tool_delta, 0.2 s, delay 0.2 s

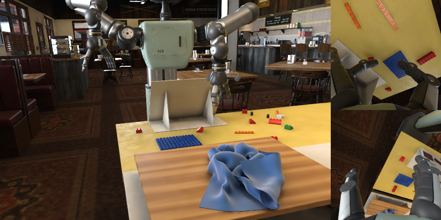R -334 101 1229, 0 100 0, 74 0 67, 126, tips 0 -75 145, 23 74 147, 0 74 147, -23 74 147. L 230 268 1079, 0 100 0, -48 1 -88, 41, tips 0 35 133, 23 -103 129, 0 -24 130, -23 -103 129. Base. Camera 450, -1 26 97, 100 3 0

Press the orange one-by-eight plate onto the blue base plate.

R500500500 L530498530500500473489t500493496i500500500m500503500r500500500 B500500500
